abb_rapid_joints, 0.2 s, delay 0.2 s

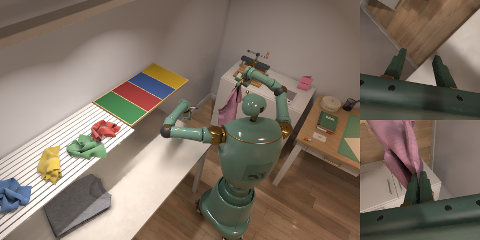R joints 123 19 -70 92 133 -131 -22, 552 -49 1131, 43 9 -90, 54 78 33, 3. L joints 94 82 -80 120 114 -72 -51, 496 313 892, 33 -38 -87, -88 22 -43, 50. Torso joints 204. Base. Camera -927 742 2302, 69 -17 -70, -16 -98 8
T_ROB_R: MoveAbsJ [123.5,18.9,-69.5,92.1,133.0,-130.6,-22.3], vmax, fine, tool0;
T_ROB_R: g_MoveTo 2.7;
T_ROB_L: MoveAbsJ [94.1,81.8,-80.2,120.1,114.4,-71.7,-51.4], vmax, fine, tool0;
T_ROB_L: g_MoveTo 49.5;
Set_torso [204.0];
Set_base [0.0,0.0,0.0];

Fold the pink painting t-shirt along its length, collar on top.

T_ROB_R: MoveAbsJ [122.5,18.6,-67.5,92.7,135.7,-135.0,-34.8], vmax, fine, tool0;
T_ROB_R: g_MoveTo 4.4;
T_ROB_L: MoveAbsJ [94.0,81.7,-80.2,119.7,114.7,-71.6,-49.8], vmax, fine, tool0;
Set_base [-0.1,0.0,0.0];
